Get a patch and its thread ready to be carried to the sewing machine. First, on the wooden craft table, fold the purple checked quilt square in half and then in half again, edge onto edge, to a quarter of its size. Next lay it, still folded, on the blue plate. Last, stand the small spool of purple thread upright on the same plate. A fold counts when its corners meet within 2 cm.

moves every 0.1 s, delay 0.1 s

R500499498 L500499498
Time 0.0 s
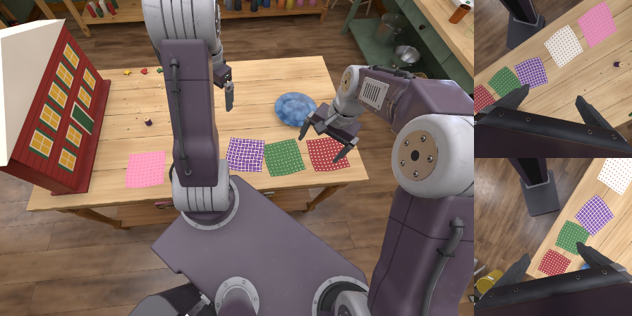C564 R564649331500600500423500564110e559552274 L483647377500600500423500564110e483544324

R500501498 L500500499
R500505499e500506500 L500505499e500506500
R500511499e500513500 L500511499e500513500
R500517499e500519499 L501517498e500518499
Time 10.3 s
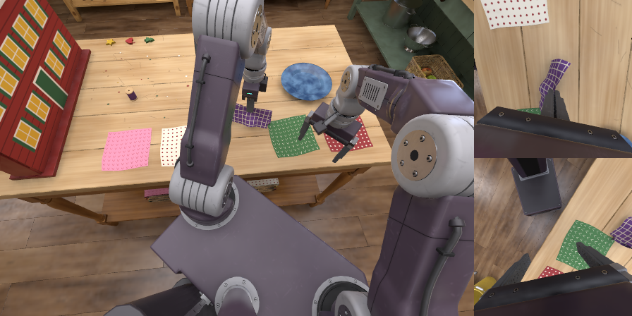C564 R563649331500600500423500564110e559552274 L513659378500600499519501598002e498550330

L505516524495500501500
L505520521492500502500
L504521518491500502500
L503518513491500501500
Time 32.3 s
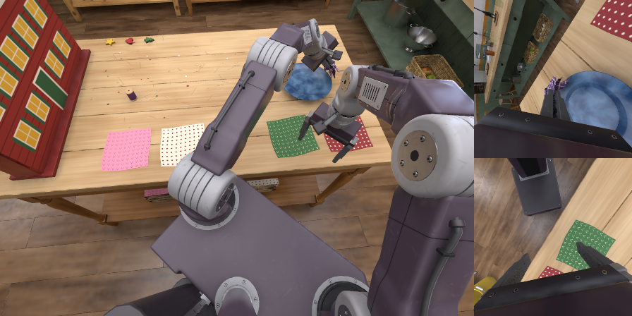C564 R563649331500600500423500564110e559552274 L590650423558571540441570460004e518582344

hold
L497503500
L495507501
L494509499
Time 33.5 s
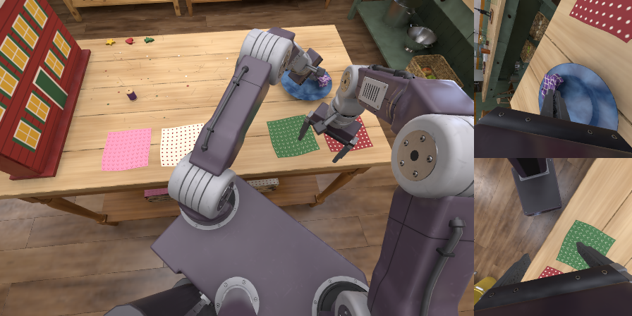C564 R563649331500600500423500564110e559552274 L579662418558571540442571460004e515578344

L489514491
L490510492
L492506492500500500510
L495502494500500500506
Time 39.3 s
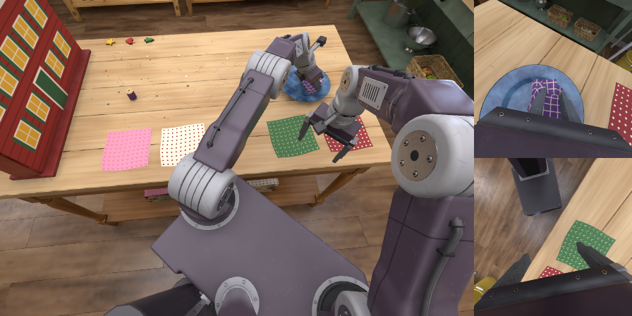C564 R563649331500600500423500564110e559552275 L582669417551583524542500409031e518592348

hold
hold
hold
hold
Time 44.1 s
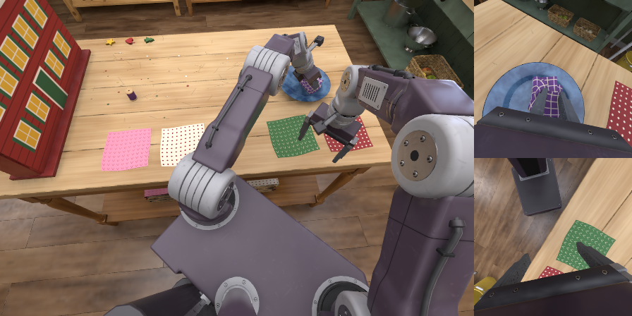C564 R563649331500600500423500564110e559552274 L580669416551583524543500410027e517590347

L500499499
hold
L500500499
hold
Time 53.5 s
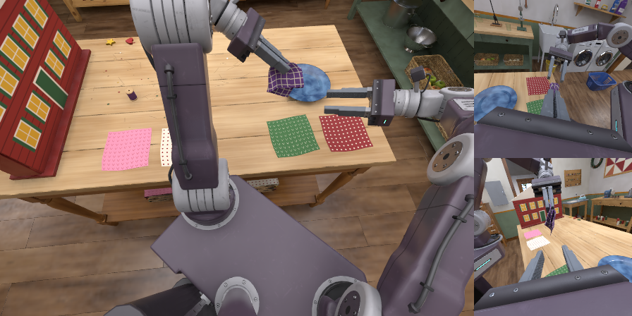C564 R562617352408525530530498595044e592580282 L533600362580554474470500405003e481541320

R499498499 L500499499
hold
hold
hold
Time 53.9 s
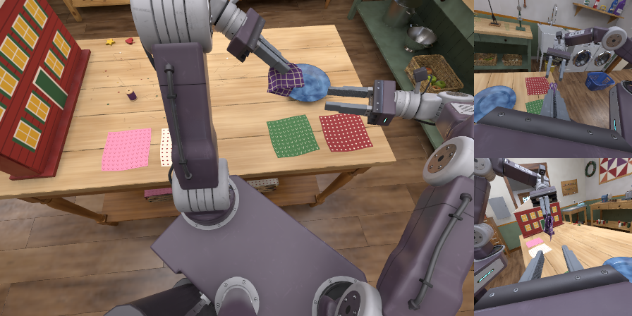C564 R562616352407521530531500595044e592580282 L533601362580553474469499405003e481541320

hold
L500500499
R500499498 L500500499
hold
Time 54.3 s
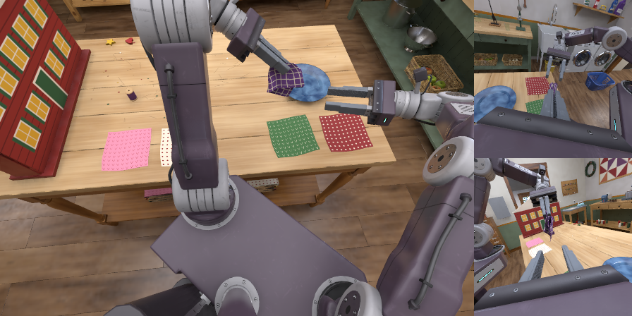C564 R562616352407521530531500595044e592580282 L533601362580553474469499405003e481541320

hold
R497499499
R480501502
R463502505
R454503507
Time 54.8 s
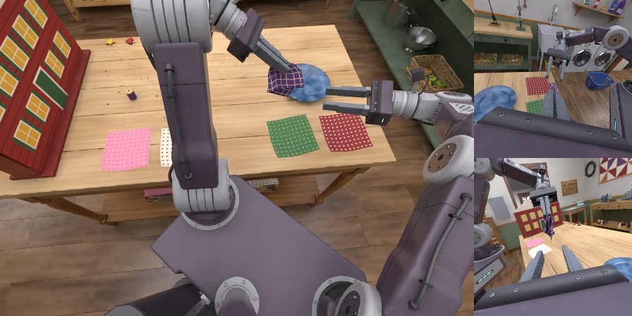C564 R556617353407520531531500595044e588576283 L533601362580554474469499405003e481542320

R454503508500500500496
R459504508
R466504507500500500484
R476503505
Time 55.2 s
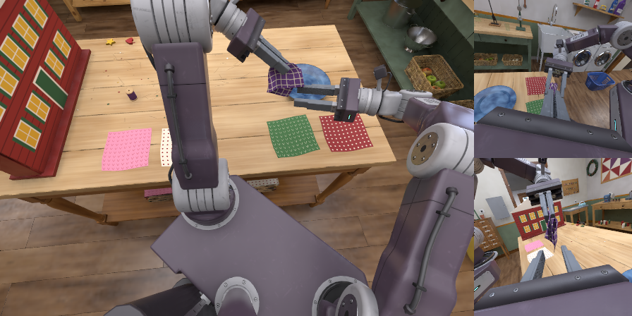C564 R540619357407520530531500595040e581574285 L533601362580553474469499405003e482541320

R485502503
R493501501
hold
hold
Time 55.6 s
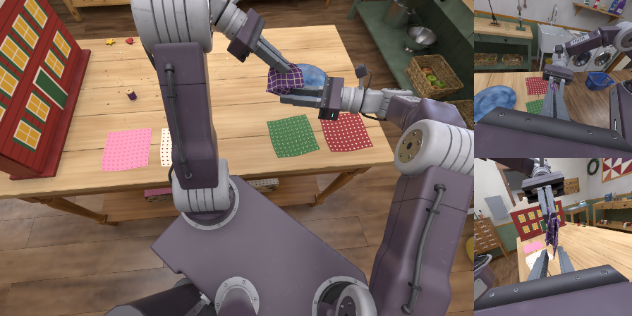C564 R533620359407521530531500595024e577574286 L533601362580553474469499405003e482541320

R501498499501500500476
hold
R500499498500500500500
hold
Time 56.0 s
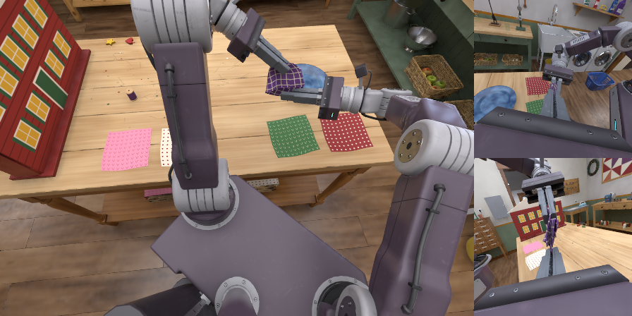C564 R533620359407520530531500595002e577574287 L533601362580553474469499405003e481541320

hold
hold
hold
hold
R500496499499500491500 L496496496500500499500
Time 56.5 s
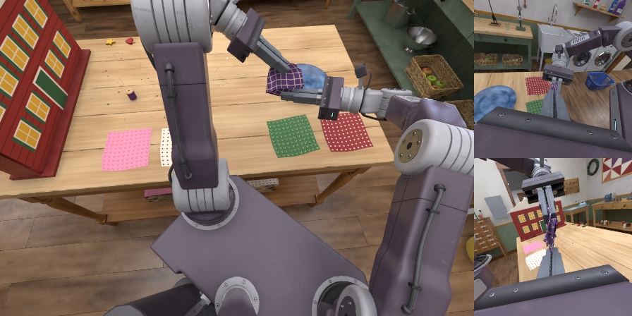C564 R533620359407521530531500595002e577573286 L533601362580554474469499405003e481541320

R501492499499500482500 L492494495
R500491499498501478500 L490494496500501499500
R500491498498501478500 L491496499
R501492499498502479500 L491498502
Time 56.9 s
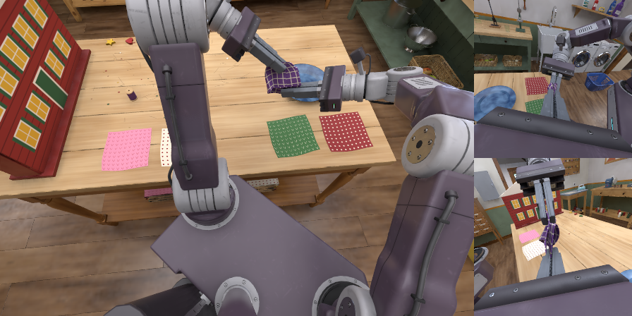C564 R533617359417547530531494595002e572563282 L529599361581552473469500405003e480541320

R501491500498502479500 L491500502500500499500
R501491499498502478500 L491501501
R501491499499502478500 L491502501500500499500
R500491499499503479500 L491504501
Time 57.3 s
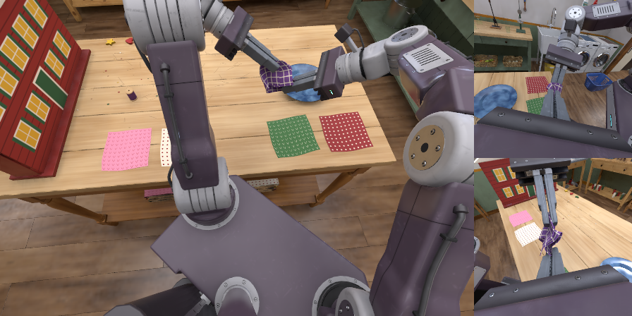C564 R533613359436571531531487594002e565555277 L525600363582551473469500405003e478542321

R500491499498503479500 L492505501500500499510
R501491499498503479500 L493506501500500499506
R501491499499504480500 L493508501500500500537
R501494499500503487500 L493510501
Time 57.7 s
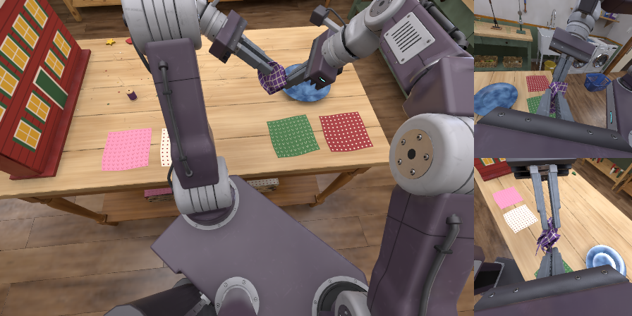C564 R533610360462587531530480593002e557552275 L522603364582550473469500405008e477544324

L493512500500500500540
L489512502500500500540
L483513504500500500515
L476520506
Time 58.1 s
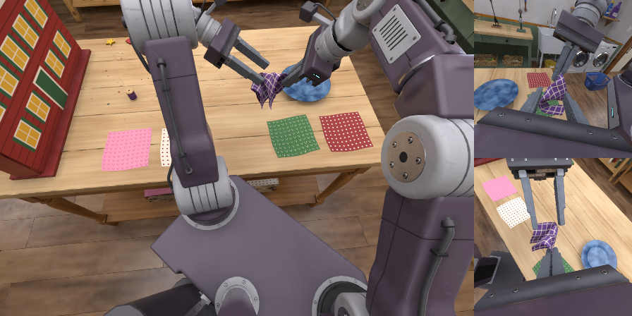C564 R534609360466589531530479593002e556552275 L517608365583550473469500405056e474547327

L472529508
L474540507500500501500
L479548505
L488552502
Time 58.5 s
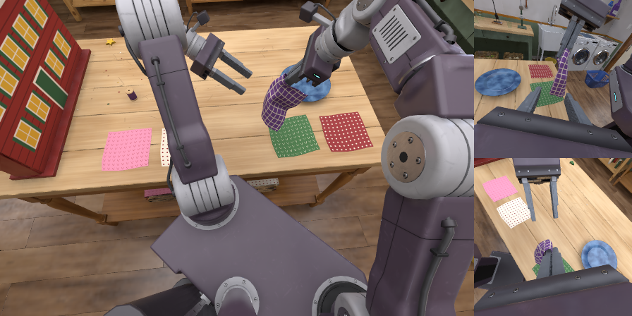C564 R534609360466589531530479593002e556552274 L506625369583549473469499405056e467556336

L495548500
L498530499
L499510499
hold
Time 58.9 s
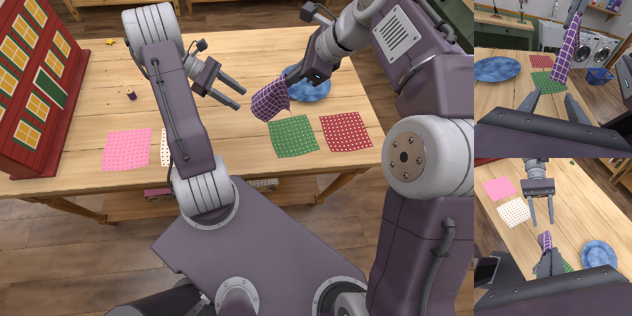C564 R534609359466589531530479593002e556552274 L505638369582549473469499405056e465563341

hold
hold
hold
hold
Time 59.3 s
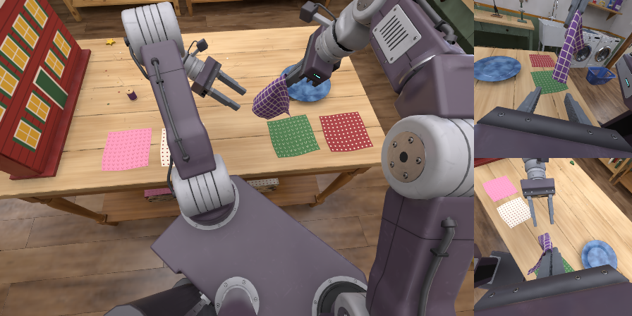C564 R534609360466589531530479593002e556552274 L505638369582550473469500405056e465563341

hold
hold
hold
hold
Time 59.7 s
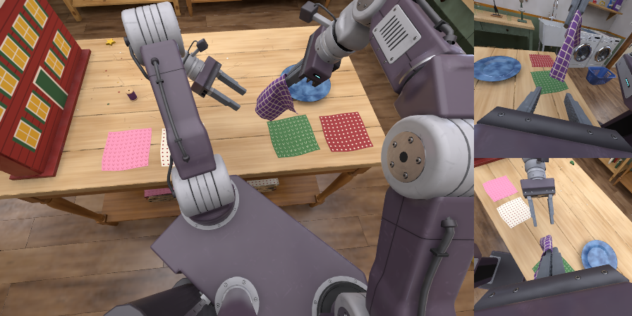C564 R534609360466589531530479593002e556552274 L505638369582550473469500405056e465563341

hold
hold
hold
hold
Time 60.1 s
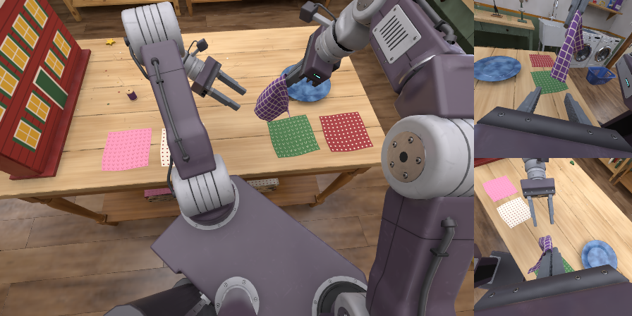C564 R534609360466589531530479593002e556552274 L505638369582550473469500405056e465563341

hold
hold
hold
hold
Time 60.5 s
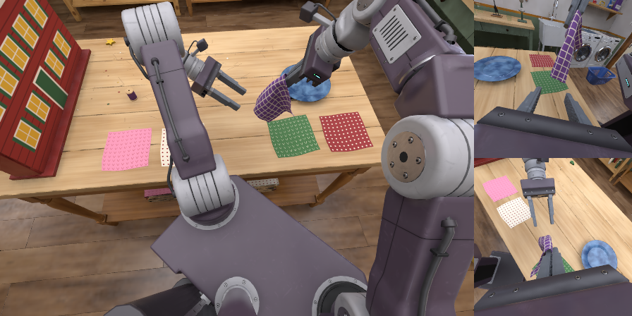C564 R534609360466589531530479593002e556552274 L505638369582550473469500405056e465563341

hold
hold
hold
hold
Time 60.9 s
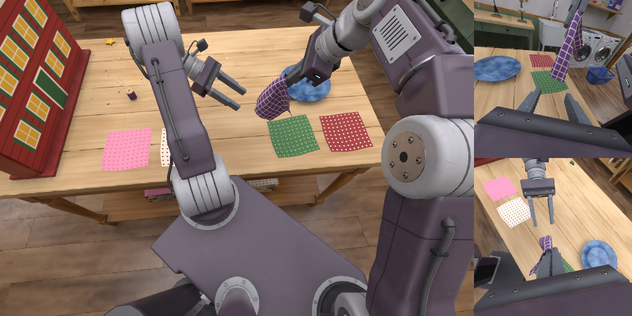C564 R534609360466589531530479593002e556552274 L505638369582550473469500405056e465563341

hold
hold
hold
hold
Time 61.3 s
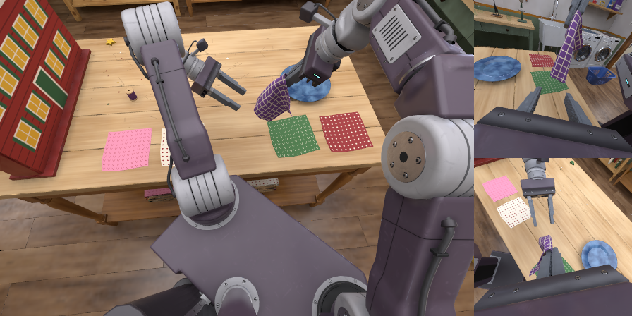C564 R534609360466589531530479593002e556552274 L505638369582550473469500405056e465563341

hold
hold
R496500503507489499500 L482497505502499510516
R492501508514478497500 L463495510504498520532
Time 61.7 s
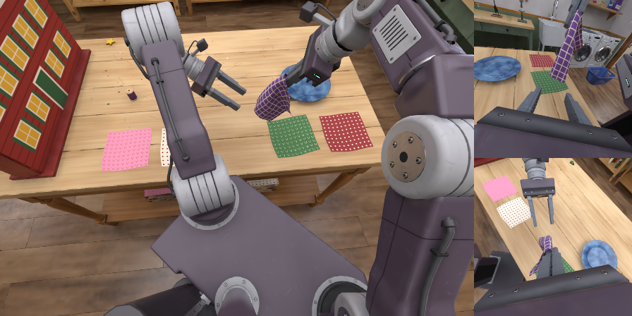C564 R533610360464588532524476594002e556552274 L502638370580555474470499405061e465562340

R491501511518475496500 L454493512505497524500
R491501511518475496500 L454493513506497524516
R491501511519475496500 L454492513506497525500
R491502511520476495500 L453492514506497525506
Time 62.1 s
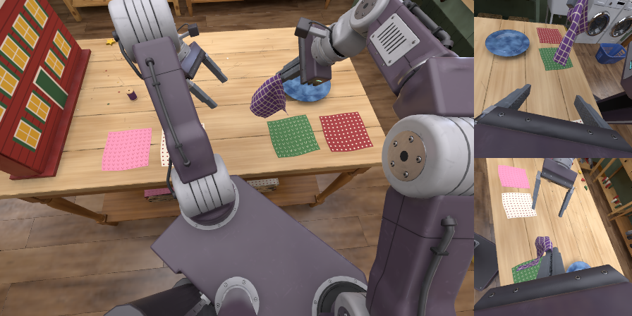C564 R529611366456581539487451586002e557553275 L483635376557580483475497403104e465554334

R492502511520477494500 L453492514506497525500
R491501510520477494500 L452491513506497524500
R491501510521478494500 L452490513507497524500
R491500511522478493500 L455490513507496523500
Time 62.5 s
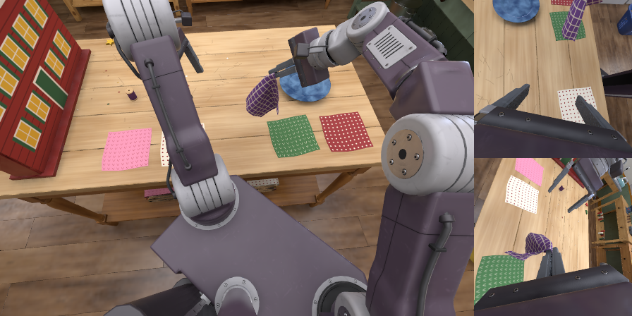C564 R525612371449573546457432559002e557554276 L462632382527596493480498402110e467550330

R492501511522479492500 L472493508505498516500
R492501511523480492500
R491501510524480492500
R491501510524481491500 L500499499
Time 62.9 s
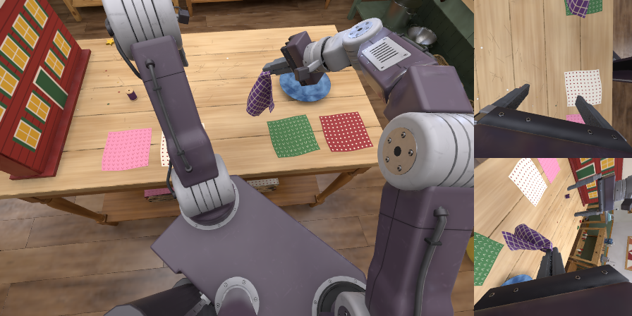C564 R521613376442563552436426519002e558556278 L455631385514599497482500402110e468549328

R491500510524482490500
R491500510524483490500
R491500510525484490500
R492501510526484490500
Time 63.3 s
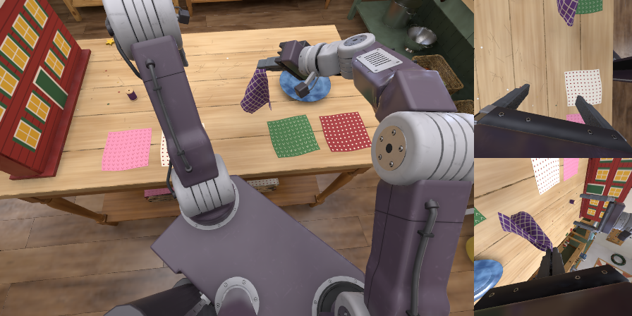C564 R518613380438555556426435482002e558558280 L455631385513599497482500402110e468549328

R492501510526485489500
R492500510526486489500
R491500510527487489500
R491500510527488488500
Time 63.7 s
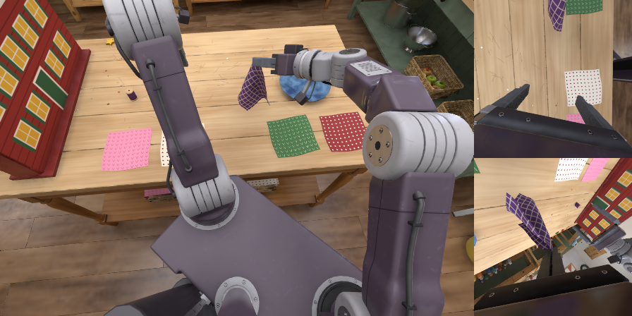C564 R514614385433543560426461445002e558562283 L455631385513599497482500402110e468549328

R492500510527489488500
R493500509526490489500
R496500505517494493500
hold
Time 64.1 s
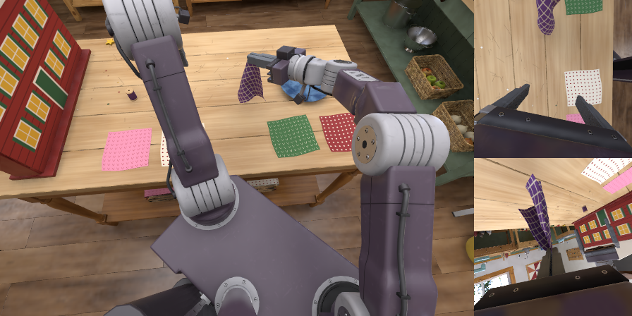C564 R511615390429531563433497426002e557568287 L455631385513599497482500402110e468549328

hold
R500498498
hold
R500499499
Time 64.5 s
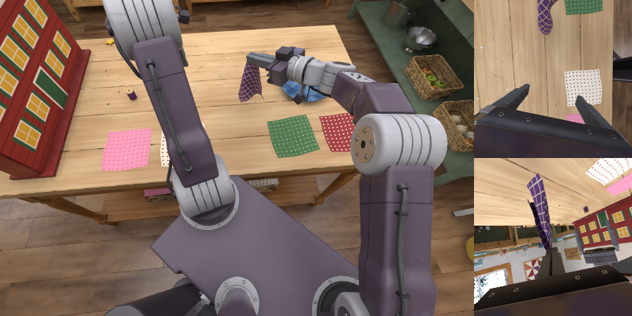C564 R511614390429531564433500426002e557569288 L455631385513599497482500402110e468549328

hold
hold
hold
hold
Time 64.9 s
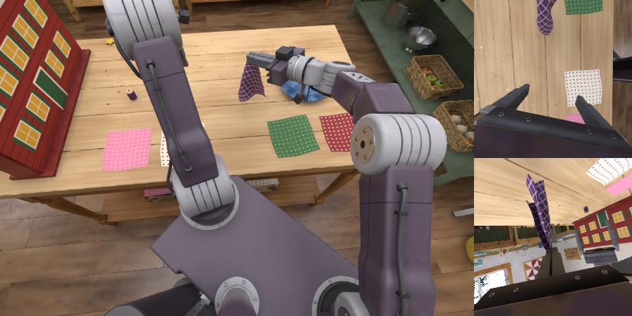C564 R511615390429531564433499426002e557569288 L455631385513599497482500402110e468549328

hold
hold
hold
hold
